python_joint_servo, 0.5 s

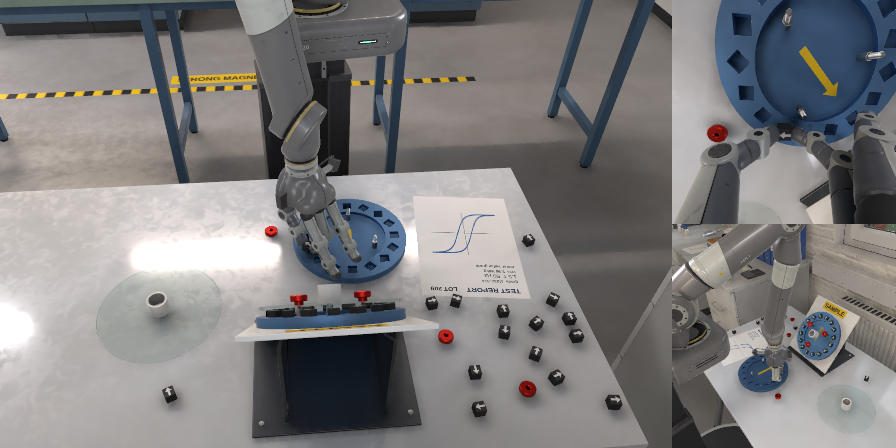R joints 26 53 10 139 26 -18 -72, 362 -69 781, 7 2 -100, 81 59 6, 14, tips 0 -18 175, 30 103 174, 0 19 178, -30 102 174. Torso joints 860. Base. Camera 1176 -184 1600, -71 15 -69, 20 98 1
arm.servo_j([0.450, 0.928, 0.172, 2.421, 0.447, -0.317, -1.258])
arm.gripper.move(0.014)
arm.move_thumb(0.000, -0.018, 0.175)
arm.move_index(0.030, 0.103, 0.174)
arm.move_middle(0.000, 0.019, 0.178)
arm.move_ring(-0.030, 0.102, 0.174)
torso.move(0.860)
base.move(0.000, 0.000, 0.000)

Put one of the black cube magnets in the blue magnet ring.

arm.servo_j([0.439, 0.854, 0.168, 2.454, 0.441, -0.272, -1.262])
arm.gripper.move(0.029)
arm.move_thumb(0.000, -0.027, 0.176)
arm.move_index(0.030, 0.119, 0.163)
arm.move_middle(0.000, 0.026, 0.178)
arm.move_ring(-0.030, 0.118, 0.163)
